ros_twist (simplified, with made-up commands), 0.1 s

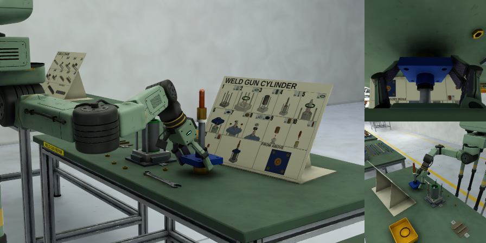R 689 -151 32, 50 0 -87, 0 100 0, 106. Base. Camera -193 -1353 408, 56 81 -17, 82 -57 0

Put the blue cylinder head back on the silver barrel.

twist: {linear: {x: 0.000, y: 0.000, z: 0.000}, angular: {x: 0.00, y: 0.00, z: 0.00}}
gripper: {position: 0.072}
cmd_vel: {linear: {x: 0.000, y: 0.000}, angular: {z: 0.00}}
